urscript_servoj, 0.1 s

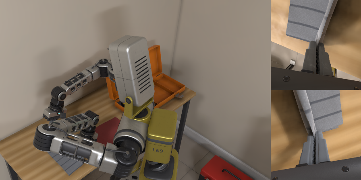R joints 88 36 -96 95 87 -64 -90, 500 -88 55, 17 28 -94, 49 81 33, 2. L joints 104 6 -111 121 90 -86 82, 293 39 54, 17 28 -95, -49 -81 -33, 2. Torso joints 327. Base. Camera -92 935 1208, 13 -78 -61, -98 -20 6
servoj([1.5290, 0.6306, -1.6736, 1.6601, 1.5220, -1.1124, -1.5637]) # right
rq_move(249) # right
servoj([1.8105, 0.0988, -1.9304, 2.1144, 1.5630, -1.4925, 1.4335]) # left
rq_move(250) # left
set_torso([0.327])
set_base([0.000, 0.000, 0.0000])

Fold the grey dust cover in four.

servoj([1.4962, 0.6892, -1.6737, 1.7054, 1.4978, -1.0583, -1.5745]) # right
rq_move(252) # right
servoj([1.7898, 0.0220, -1.9472, 2.0826, 1.5515, -1.5106, 1.4822]) # left
rq_move(252) # left
set_base([0.000, 0.000, 0.0001])
